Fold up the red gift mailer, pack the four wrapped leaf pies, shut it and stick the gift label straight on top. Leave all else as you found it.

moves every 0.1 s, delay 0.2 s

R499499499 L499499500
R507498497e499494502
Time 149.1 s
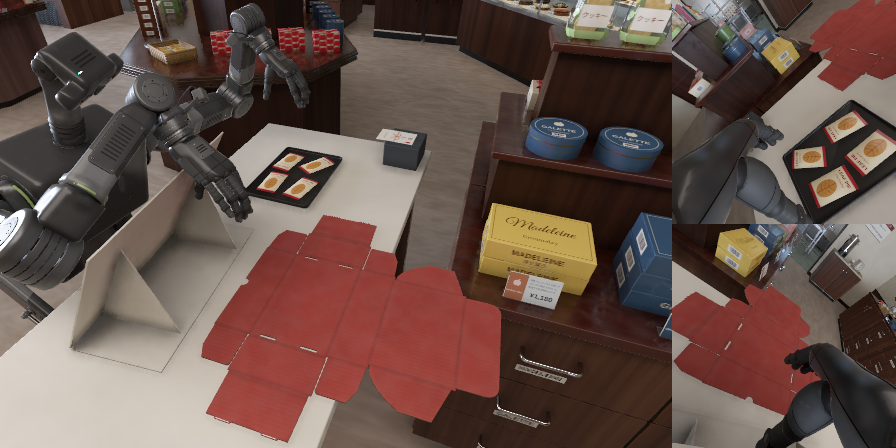C538 R445616415500600500589500455096t515488623i521606624m504606625r487607622l472604602e389600362 L465612536500600500411500545096t515512623i521394624m504394625r487393622l472396602e419629580

R519496494e495485502
R524487491e494476506 L498498499
R522474491e491469510
R513474494e492473510
R504485498
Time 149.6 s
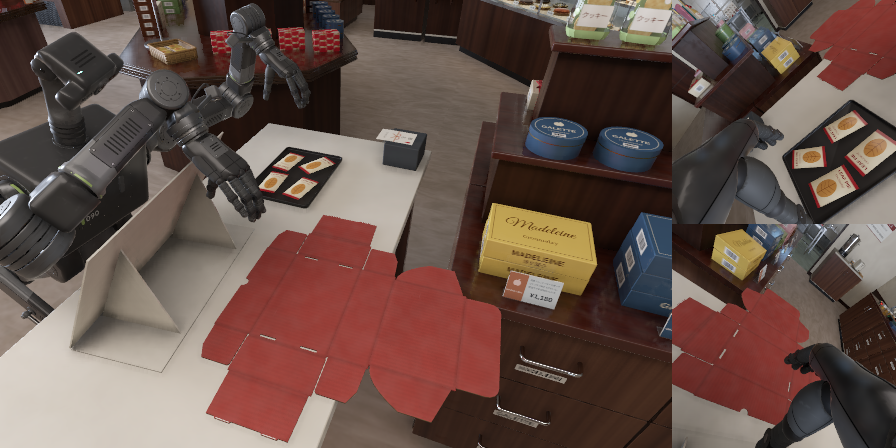C538 R453612412499600500589501455096t515488623i521606624m504606625r487607622l472604602e387594364 L465612536500600500411500545096t515512623i521394624m504394625r487393622l472396602e419629580

hold
R499499499
R499499499
R499497500 L498497500
R498492502500500499500e499493503 L498493500e499495501
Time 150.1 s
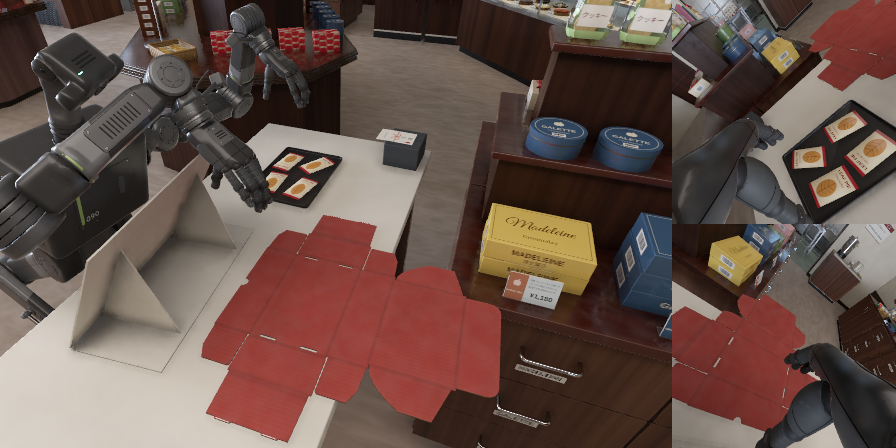C538 R455607411500600500589500455096t515488623i521606624m504606625r487607622l472604602e385587366 L465612536500600500411500545096t515512623i521394624m504394625r487393622l472396602e419629580

R497486502e496487505 L497488500500500499500e497490501
R497482501e494482505 L497483501e495485502
R497481500e494479505 L497481500e494481503
R498476500500500499500e492474506 L498476500e492475504
R498475499e492473507 L498475499500500499500e491473504
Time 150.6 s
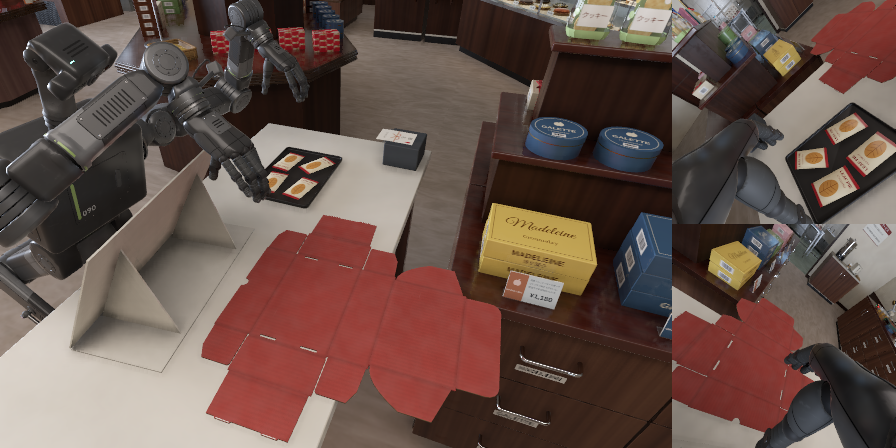C538 R455601412501600500589499455096t515488623i521606624m504606625r487607622l472604602e383582367 L464607537501600500411501545096t515512623i521394624m504394625r487393622l472396602e418625581

R499472499e492472509 L499472499e490468505
R499475499e493475508 L499474499e491470505
R499479499e495479507 L499478500e493475504
R499482499e496481506 L499481499e494480503
R498481500e495480506 L498480499e494479503
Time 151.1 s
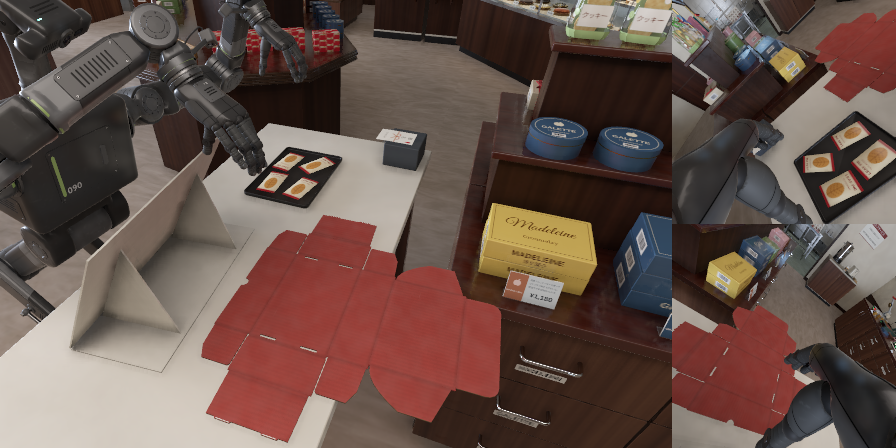C538 R455588412501600500589499455096t515488623i521606624m504606625r487607622l472604602e379568371 L464594537501600500411501545096t515512623i521394624m504394625r487393622l472396602e413608584

R498482500e496482506 L498482499e493481502
R499483499e497483505 L499483500e494481503
R499481499e496480506 L499481500e494478503
R499481499e496480506 L499480499e494478503
R498483500e497482505 L498482499e494480503
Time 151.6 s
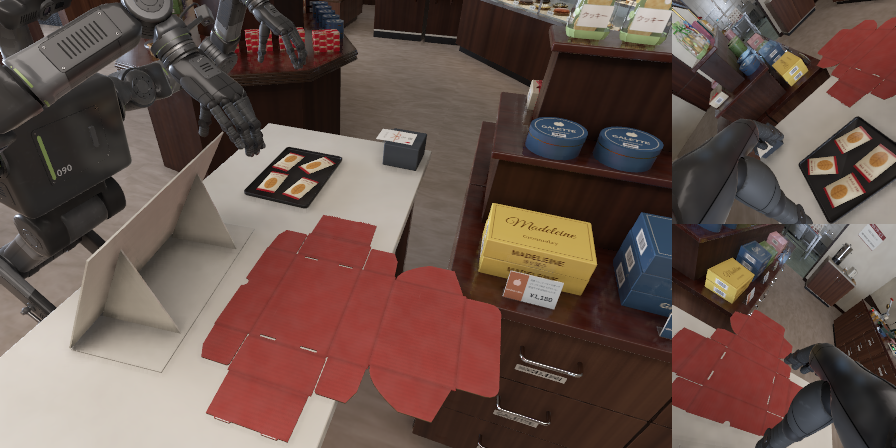C538 R455579412501600500589499455096t515488623i521606624m504606625r487607622l472604602e376558373 L464584537501600500411501545096t515512623i521394624m504394625r487393622l472396602e409597585

R499482499e497481505 L499481499e494479503
R499481499e496479505 L499481499e494477503
R499479499e497478506 L499478499e493474503
R499478499e497477506 L499477499e493472503
R499478499500500500500e497477506 L499477499500500500500e494472503
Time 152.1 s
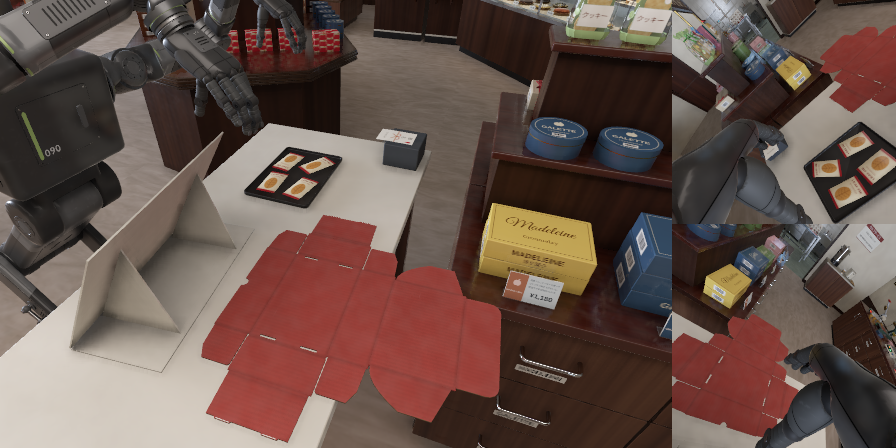C538 R455569412501600500589499455096t515488623i521606624m504606625r487607622l472604602e374547376 L464575537501600500411501545096t515512623i521394624m504394625r487393622l472396602e406584587

R499479499e497478506 L499479499e494473503
R499480499e498480505 L500479499e494475503
R499480499e498479505 L500478499e494474503
R499480499e498479504 L500480499e495476502
R499481499e499480504 L499480499e496477502
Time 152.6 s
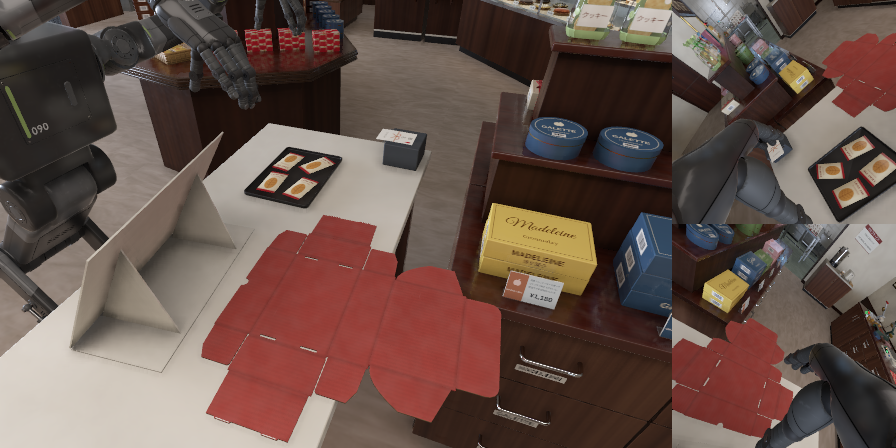C538 R455558412501600500589499455096t515488623i521606624m504606625r487607622l472604602e372536378 L464563537501600500411501545096t515512623i521394624m504394625r487393622l472396602e402568589

R500479499e499479505 L499478499500500500500e495474502
R500481499e499480504 L499480499e496477501
R499481499e499481504 L500481499e497478501
R499482499e500482503 L500482499e497479501
R499481499e500481503 L499480499e497479501
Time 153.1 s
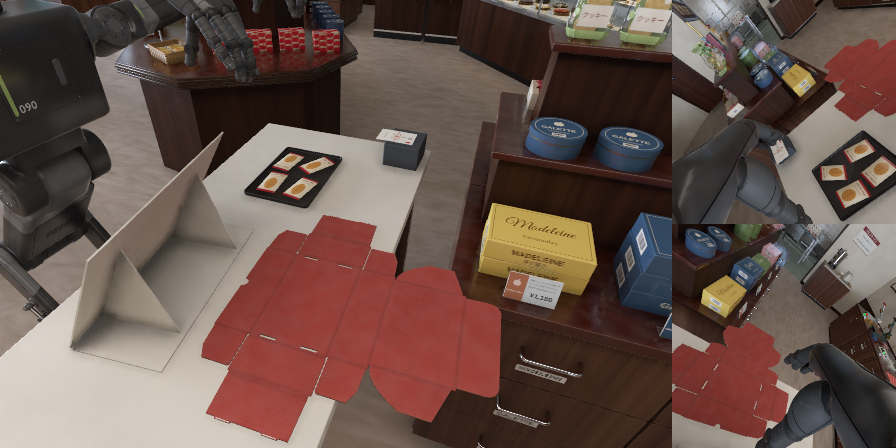C538 R455548412501600500589499455096t515488623i521606624m504606625r487607622l472604602e371525380 L464553537501600500411501545096t515512623i521394624m504394625r487393622l472396602e399554590

R499481498500500501500e500480503 L499479498500500500500e498478501
R499481498e500480502 L499481498e499479501
R499483499e500480500 L499483499e502486500
R499488499e500484500 L499486499e503492500
R499492499e500490501 L500491499e500494499
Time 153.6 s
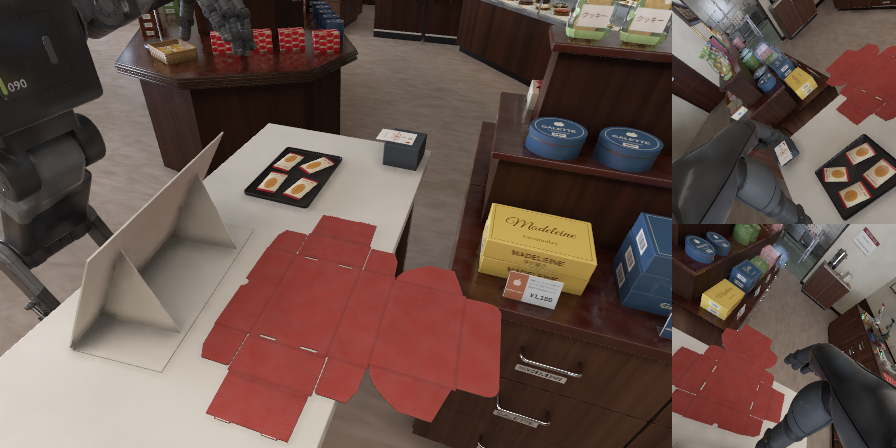C538 R456538412500600500589500455096t515488623i521606624m504606625r487607622l472604602e370515381 L464544536500600500411500545096t515512623i521394624m504394625r487393622l472396602e397542591

hold
hold
hold
hold
hold
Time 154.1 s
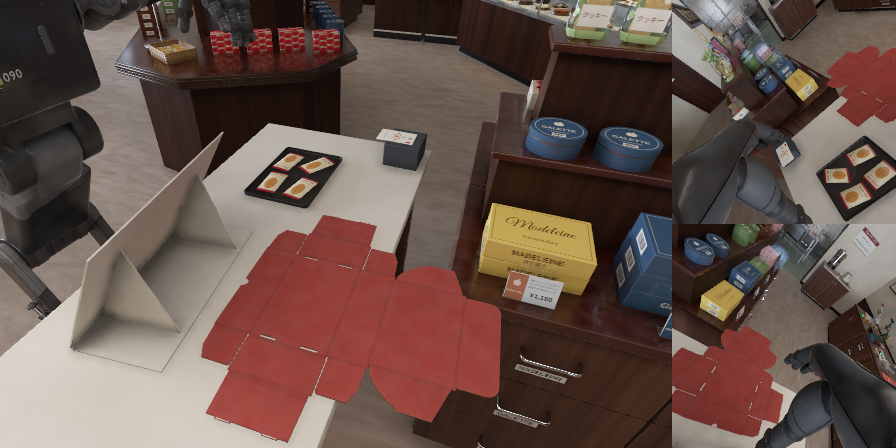C538 R456536412500600500589500455096t515488623i521606624m504606625r487607622l472604602e370510380 L465541536500600500411500545096t515512623i521394624m504394625r487393622l472396602e398539591

hold
B505499502
B514496506
B526493510
R504501494501500500500 B536490514
B544488517
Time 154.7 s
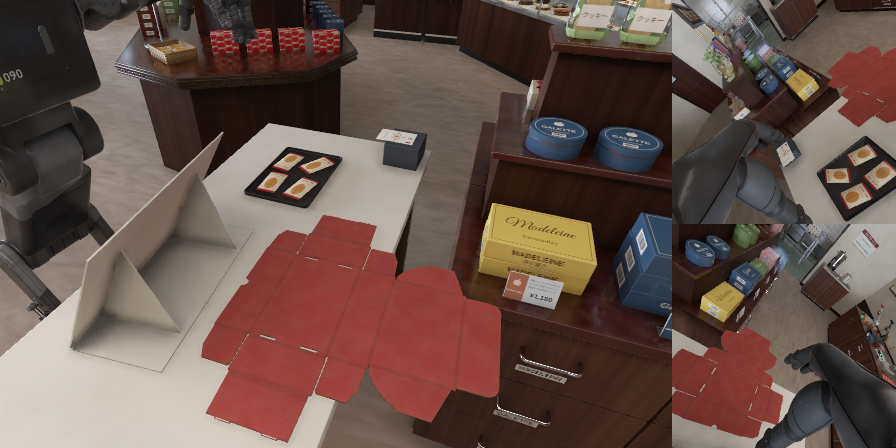C538 R457535412500600499590500455096t515488623i521606624m504606625r487607622l472604602e373510379 L465541537501600500410501545096t515512623i521394624m504394625r487393622l472396602e399538590

B551487520
B555486522
B557485523
L498498501 B557485523
B554486521
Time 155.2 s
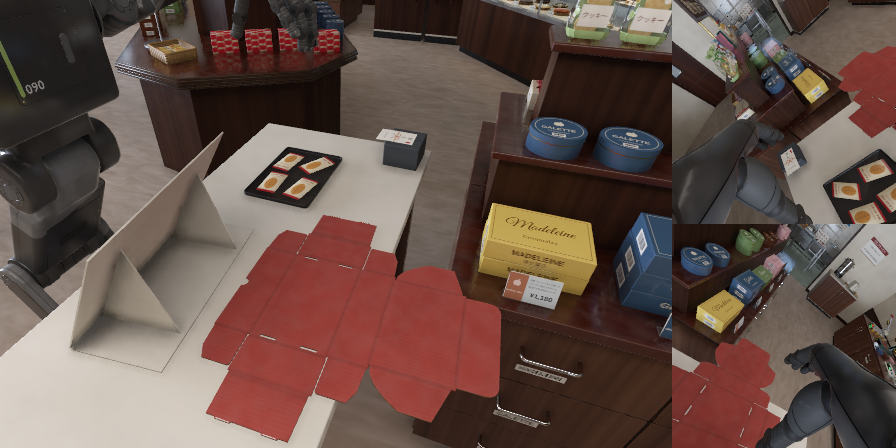C538 R481536402500600500592500461096t515488623i521606624m504606625r487607622l472604602e398510365 L481541527500600500408500538096t515512623i521394624m504394625r487393622l472396602e409538577

B548488519
B542490516
B533491513
B523494509
B511497505
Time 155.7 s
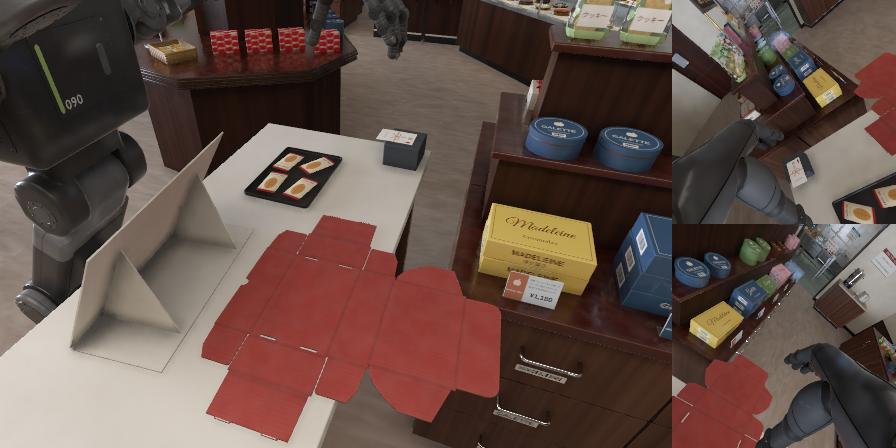C538 R508536396500600500595500469096t515488623i521606624m504606625r487607622l472604602e427510352 L498541520500600500405500531096t515512623i521394624m504394625r487393622l472396602e423539565

hold
hold
hold
hold
R503502497
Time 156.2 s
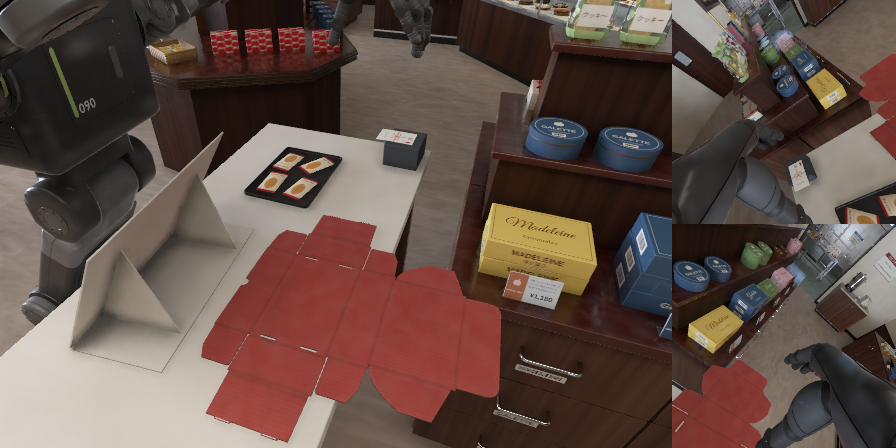C538 R513535395500600500596500470096t515488623i521606624m504606625r487607622l472604602e434510349 L501541519501600500405501530096t515512623i521394624m504394625r487393622l472396602e426540562

hold
hold
hold
hold
hold
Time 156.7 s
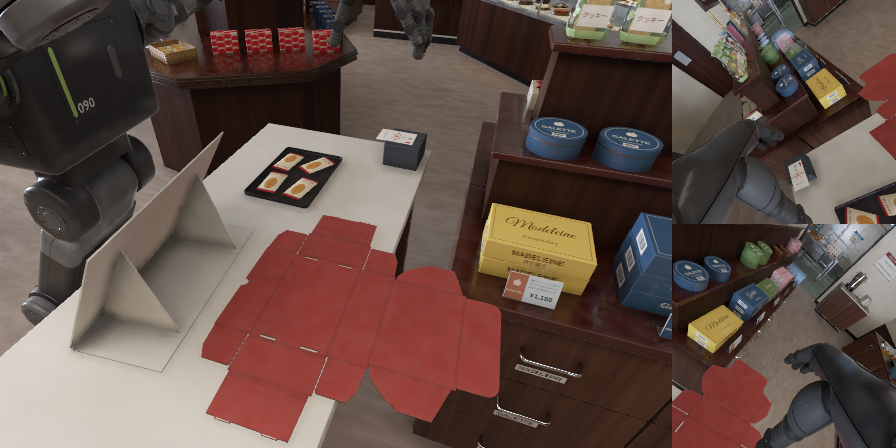C538 R514536395500600500595500470096t515488623i521606624m504606625r487607622l472604602e434510349 L502541519500600500405500530096t515512623i521394624m504394625r487393622l472396602e426538562

hold
Li499500500m500508500r500503501
Li497500500m500530494r500525500l501510505
Li495500500m501552474r501555484l504540505
Lm502549454r502557458l507562483
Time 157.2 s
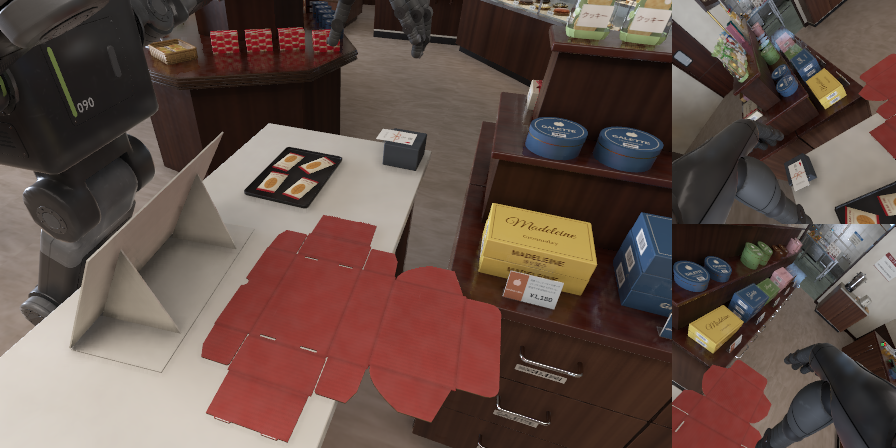C538 R513536395500600500596500470096t515488623i521606624m504606625r487607622l472604602e434510349 L501541519500600500404500530096t515512623i521394624m504396625r487394622l472396602e426538562

Li497500500m502527459r502535448l506549456
Lm501508477r501511468l503521458
Ll500501479
Lr501500498l500500494
Lr501500498l501500498
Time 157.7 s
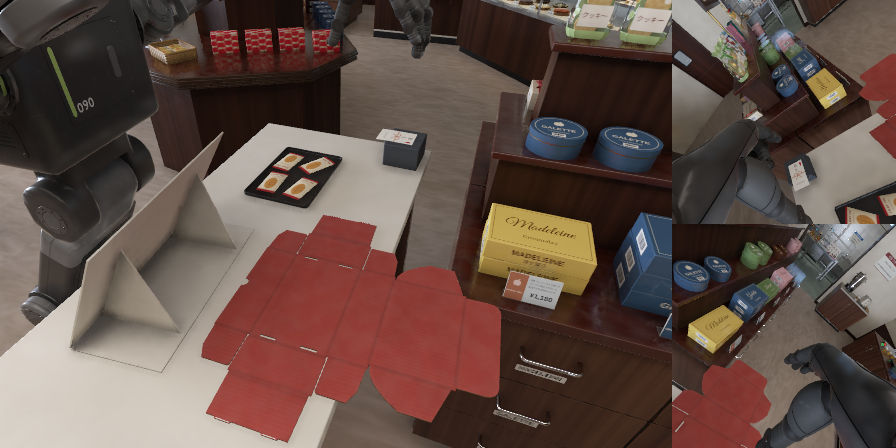C538 R513536395500600500595500470096t515488623i521606624m504606625r487607622l472604602e434510349 L501541519500600500404500530072t515512623i515395624m506456576r490460571l479462568e426538562

Ri499500500m500492500r500498500 Lr500500498l501500498
Ri497500500m500470494r500475500l501490505 Lr500500498l500500498
Ri495500500m501448474r501445484l504460505 Lr500500498l500500498
Rm502451454r502442458l507438483 Lr500500498
Ri497500500m502473459r502465448l506451456
Rr501489468l503479458
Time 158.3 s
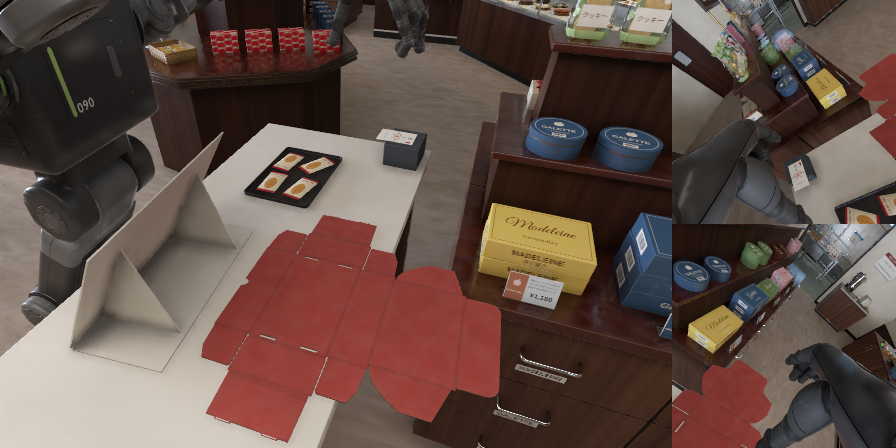C538 R513536395500600500595500470085t515488623i518605624m504571616r488575619l473587609e434510349 L501541519500600500404500530072t515512623i515395624m506456575r490460568l479462561e426538562

Rm500498493l500499479
Rm500499498r501500498l500500494
Rt500503501i500493502r500501496l500500495 L498503497500502500500t500497501i500507502
Rt500508501i500487501r500501496 L495517488500508500500t500491501i500513501
Rt500511501i500485498 L491531478500515500500t500489501i500515498
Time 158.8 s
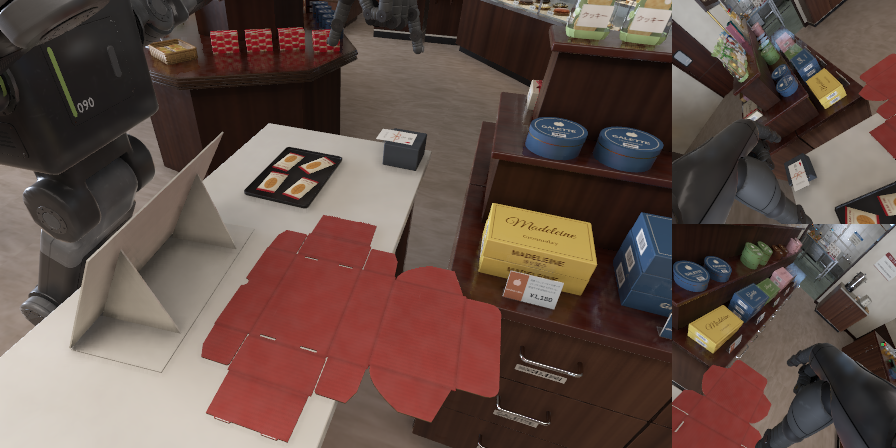C538 R513536395500600500595500470072t515488623i515605624m506543575r490539570l478539564e434510349 L501541519500600500404500530072t515512623i515395624m506456575r490460567l479461560e426538562

Rt500512500i500489494 L491539472499518500500t500489500i500511494
Rt500510496i500490486 L491540470499518500500t500491497i500510486
Rt500511490i501489485 L490540470500518500500t500489490i501511485e504543488
Rt500512484i501490490 L489539471500518499500t500487483i501510489e492530495
Rt500510486i501490496 L489538472500518500500t500490486i501510496e491525496
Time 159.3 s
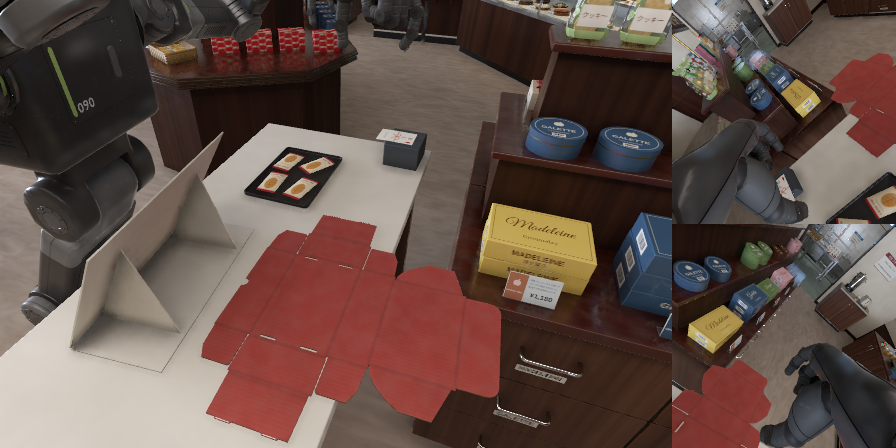C538 R514536395500600500595500470045t515504624i515584618m506543575r490540566l478539559e434510349 L498557509501600499415501552046t515497624i515416618m506456575r490460567l479461560e436565556

Rt501511492i500497499 L490537473499518500500t501490492i501504500e495526492
Rt501506498 L491537472499518500500t501494498i500501500
Rt500506498i501492497m500500498r500500499l501501499 L491538470499518500500t500494498i501508498m500500498r500499498l500499498
Rt500500499i500497500m500500499r501500500l501500500 L490539470499518500500t500500499i500502500m500500499r500499500l500500499
Rt500501500i500499501r501500500 L490539470499518499500t500498500
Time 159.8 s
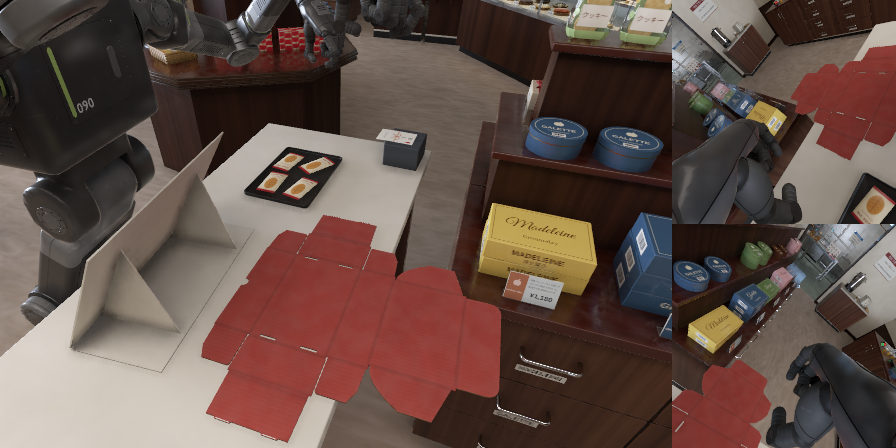C538 R513536395500600500595500470022t516521607i517573608m506543575r490540566l478539559e434510350 L493578494501600498436502577023t516480607i517428608m506456575r490460567l479461560e434580552

Rt501501500i500501501m500500501r500500501l500500501 L490539471499518499500m500500501
R498499499t501508498i502492497m500500499r499500498l500501499 L490540471499518500500t501493498i501507497m500500499r500500499l500500499
Rt500501500i500501500m500500501r499500500l500501500 L491540472499517500500t502486495i503515493m500500497r500500497l500500498
Ri499503501 L491539471499518499500t501501501i500498501m500500501r499500500l500500501
Rm500500501l500499501 L491538471499518499500t500505502m500500502r500500501l500500501
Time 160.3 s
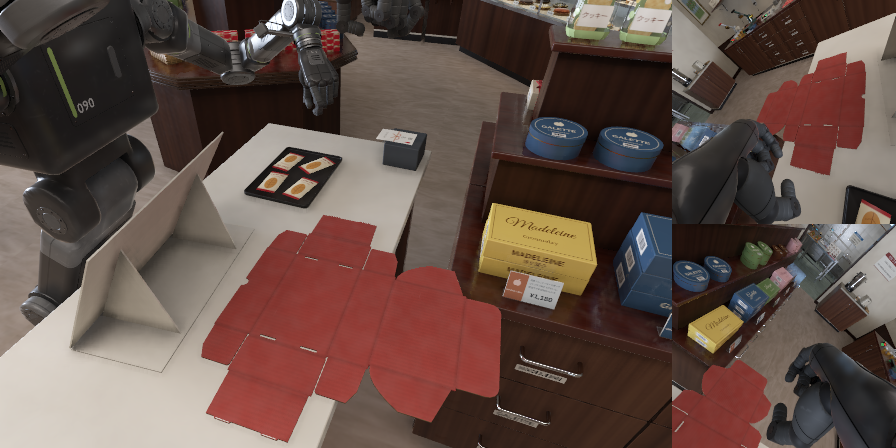C538 R513536395500600500595500470015t517525606i518566607m506543574r490540566l479539559e434510350 L488600478500600497466503594016t517475606i517432607m506456574r490460566l479461559e432591546

L490539472499518499500e501520481
L490539473499518499500e501520480
L490539473500518499500e503518480
L490539472500518500500
L490539472499517500500
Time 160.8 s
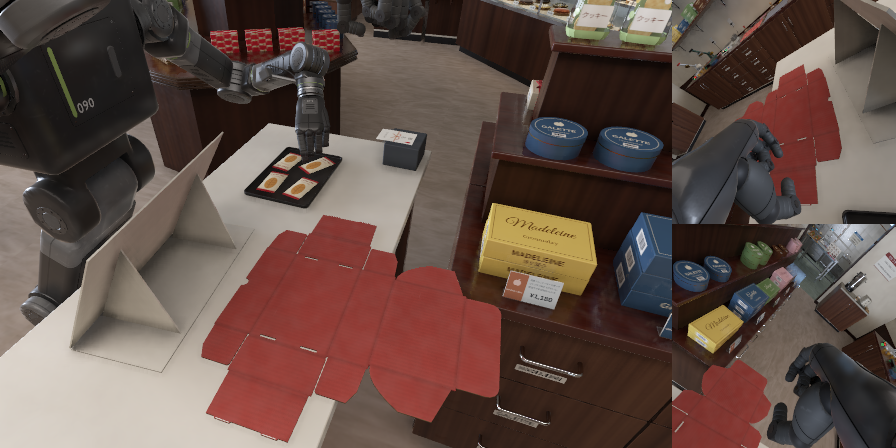C538 R513536395500600500595500470017t517524606i517569608m506543574r490540566l479539560e434510350 L483622464499600495498505600017t517475606i517431608m506456574r490460566l478461559e432602537

L490539472499518499500
L492535475499516499500
L495520484500510499500
hold
hold
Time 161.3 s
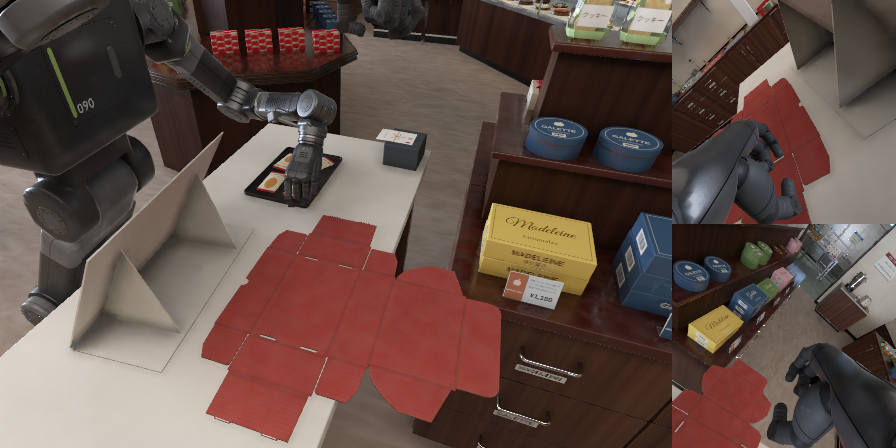C538 R513536395500600500595500470017t517524606i517569608m506543574r490540566l479539560e434510350 L478643449498600495530506595017t517475606i517431608m506456574r490460566l478461559e435610525

hold
L499499500
hold
R498498498 L498499499
R497498498 L498498499
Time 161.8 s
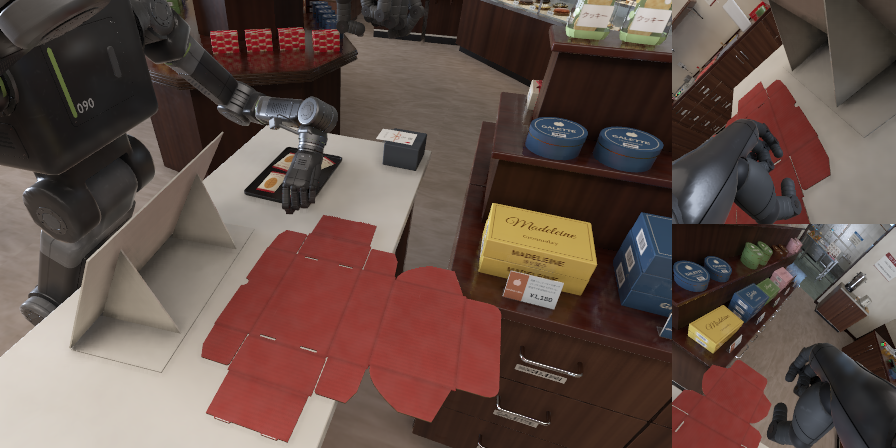C538 R513536395500600500596500470017t517524606i517569608m506543574r490540566l479539560e434510350 L478644448499600495533505594017t517475606i517431608m506456574r490460566l478461559e435610524

hold
hold
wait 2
R498500499501500500500
R498502501502499501500
R497505504504499502500
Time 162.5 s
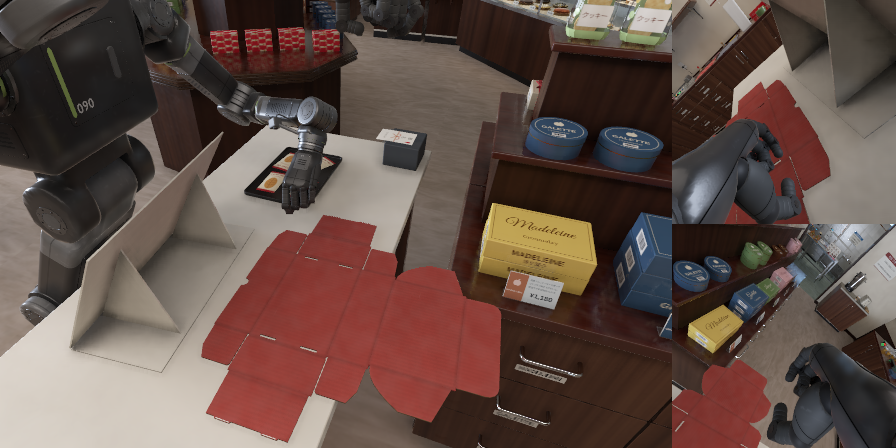C538 R513535395500600500595500470017t517524606i517569608m506543574r490540566l479539560e434510349 L478644448499600495533505594017t517475606i517431608m506456574r490460566l478461559e435610524

R496508508507499503500e501503498
R495511511510498504500e500503496
R493513514512498505500e501505495
R492514517515498506500e502508494
R490514519518498508500e501509492
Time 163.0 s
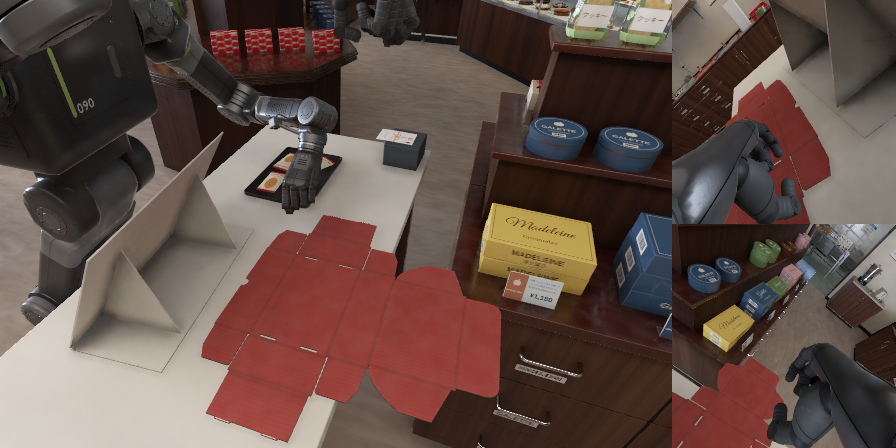C538 R512539399496599510596507473017t517524606i517569608m506543574r490540566l479539560e434512348 L478644448499600495533505594017t517475606i517431608m506456574r490460566l478461559e435610524

R488515521520498509500e501511491
R486513524522499510500e501512491
R485511526525501512500e501514490
R484507526527502514500e501515489
R484504526529503515500e501515489
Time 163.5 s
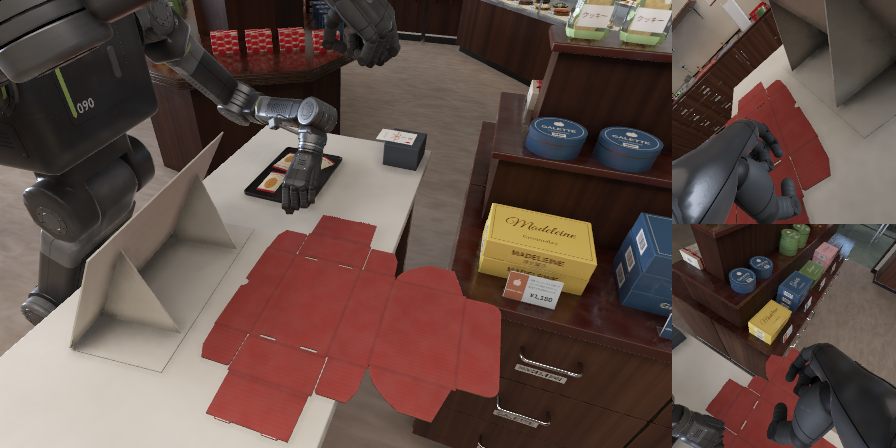C538 R507547411481589542594528482017t517524606i517569608m506543574r490540566l479539560e435517344 L478644448499600495533505594017t517475606i517431608m506456574r490460566l478461559e435610524

R484500525531505517500e500516488
R486495522532507519500e499518487
R489489519533509522500e499520487
R493486514533510524500e498521487
R498484508534512526500e496520486
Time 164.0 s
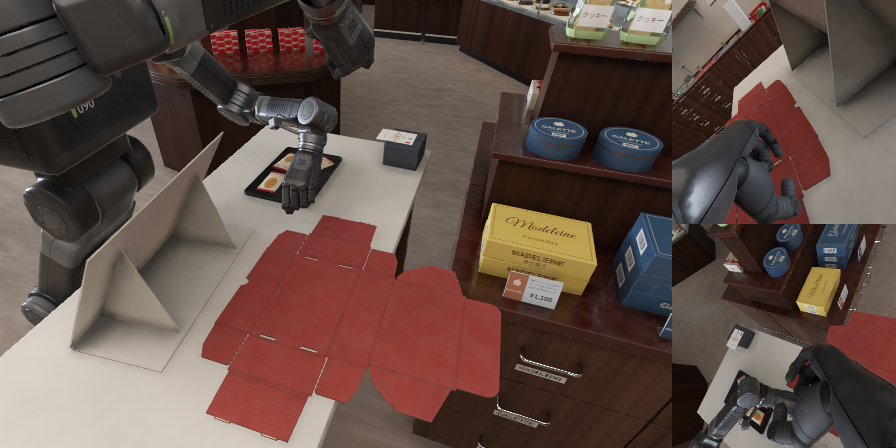C538 R499547427466547582581559499017t517524606i517569608m506543574r490540566l479539560e434525338 L478644448499600495533505594017t517475606i517431608m506456574r490460566l478461559e435610524

R504483502534514529500e496523486
R510484495533516531500e495522486
R516487487533517533500e494522486
R522494480533518536500e493525486
R526502474531519537500e492523487 Le500500500
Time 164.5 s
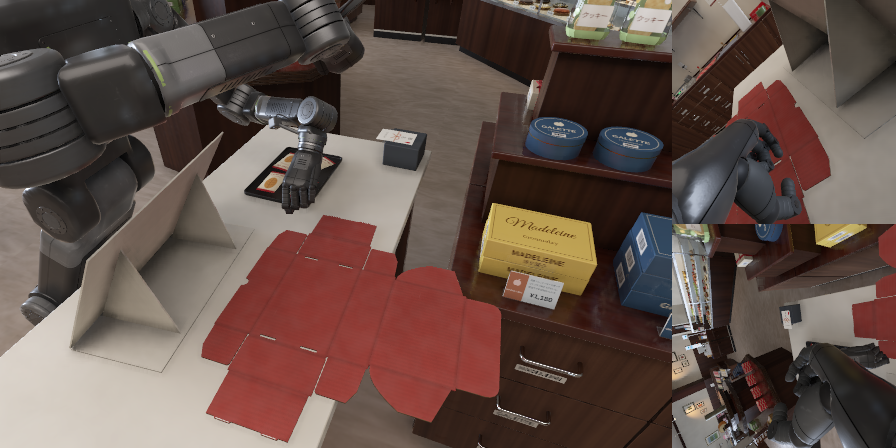C538 R500537432484475596548583529017t517524606i517569608m506543574r490540566l479539560e433535331 L478644448499600495533505594017t517475606i517431608m506456574r490460566l478461559e435610524

R529512468530519539500e491522486
R530523464529520541500e490523487
R528534462527519542500e491522489
R524544461526518543500e488520488
R518554462524518544500e488521489
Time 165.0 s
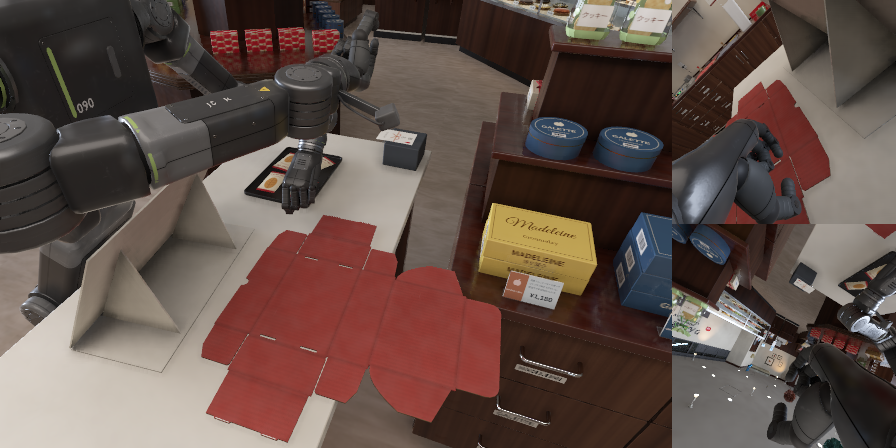C538 R517539416548438562508573567017t517524606i517569608m506543574r490540566l479539560e428547324 L478644448499600495533505594017t517475606i517431608m506456574r490460566l478461559e435610524

R510561464523518544500e487520489
R501568468521517544500
R492571472520515544500
R483572477519514543500
R475569482517513542500e487514492
